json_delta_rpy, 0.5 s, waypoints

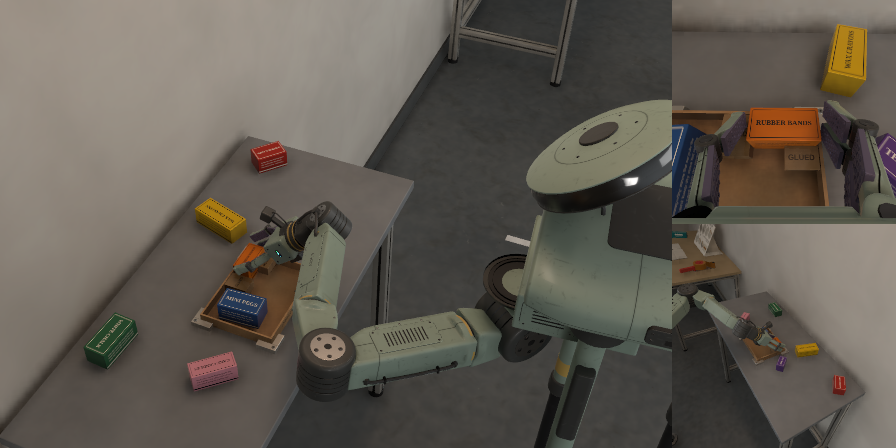R 801 -136 53, 76 -7 -65, -9 -100 0, 82. Camera 203 1093 1404, 23 -70 -68, -95 -31 0

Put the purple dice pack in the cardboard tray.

{"arm": {"position": {"x": -0.7, "y": -1.1, "z": 22.3}, "rotation": {"roll": 0.1, "pitch": 0.7, "yaw": -0.5}, "grip": 0.71}}
